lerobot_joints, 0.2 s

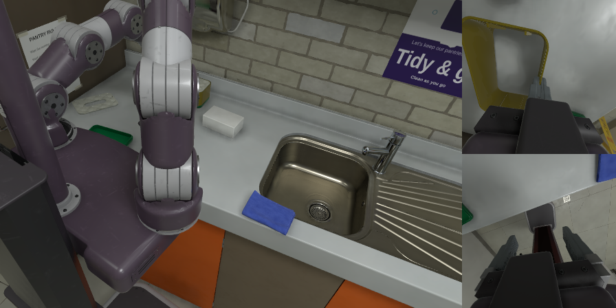R joints -38 11 24 123 0 22 38, 286 -14 207, 0 0 -100, 0 -100 0, 94. L joints 4 63 7 76 -1 31 -67, 548 228 62, 3 2 -100, -90 -44 -3, 2. Torso joints 880. Base. Camera -259 -466 833, 67 33 -67, 52 -85 11
{"right_j1.pos": -37.8, "right_j2.pos": 11.3, "right_j3.pos": 23.8, "right_j4.pos": 122.9, "right_j5.pos": -0.2, "right_j6.pos": 22.1, "right_j7.pos": 37.9, "right_grip.pos": 100, "left_j1.pos": 4.2, "left_j2.pos": 63.4, "left_j3.pos": 7.4, "left_j4.pos": 75.9, "left_j5.pos": -1.5, "left_j6.pos": 31.3, "left_j7.pos": -67.0, "left_grip.pos": 2, "t1.pos": 880.0, "forward.pos": 0.0, "left.pos": 0.0, "turn_left.pos": 0.0}

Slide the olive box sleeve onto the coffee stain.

{"right_j1.pos": -37.8, "right_j2.pos": 11.3, "right_j3.pos": 23.8, "right_j4.pos": 122.9, "right_j5.pos": -0.1, "right_j6.pos": 22.1, "right_j7.pos": 37.9, "right_grip.pos": 100, "left_j1.pos": 0.8, "left_j2.pos": 61.0, "left_j3.pos": 9.1, "left_j4.pos": 79.3, "left_j5.pos": -1.8, "left_j6.pos": 28.8, "left_j7.pos": -60.3, "left_grip.pos": 0, "t1.pos": 880.0, "forward.pos": 0.0, "left.pos": 0.0, "turn_left.pos": 0.0}
